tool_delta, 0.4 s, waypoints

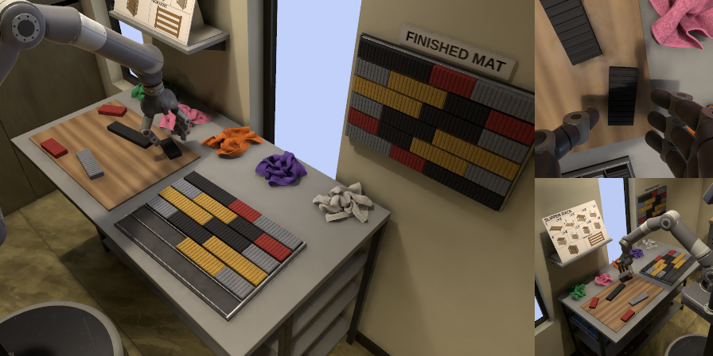R -328 875 1198, 8 100 4, 84 -9 53, 60, tips 0 -43 176, 30 41 178, 0 41 178, -30 41 178. Base. Camera 955, 0 66 75, 100 -1 0

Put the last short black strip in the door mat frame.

R509501506500500501499t500500500i500500500m500500500r500500500 B500500500
